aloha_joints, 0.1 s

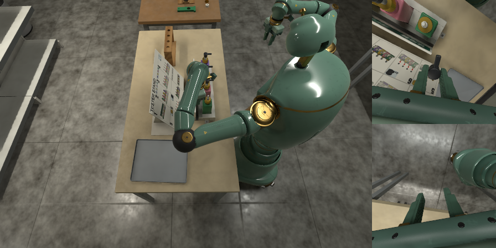R joints 94 74 -70 131 -127 129 -58, 361 -314 222, 0 0 -100, -94 35 0, 40. L joints 114 71 -90 131 144 -121 -16, 363 293 233, 0 0 -100, -88 47 0, 23. Torso joints 304. Base. Camera -18 704 1071, 34 -30 -89, -70 -71 -3
[1.984, 1.241, -1.568, 2.285, 2.518, -2.105, -0.286, 0.21, 1.639, 1.292, -1.223, 2.280, -2.213, 2.246, -1.017, 0.36, 0.304, 0.000, 0.000, 0.000]

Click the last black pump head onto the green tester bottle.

[1.984, 1.106, -1.555, 2.303, 2.511, -2.052, -0.313, 0.14, 1.641, 1.293, -1.222, 2.279, -2.211, 2.247, -1.018, 0.36, 0.303, 0.000, 0.000, 0.000]
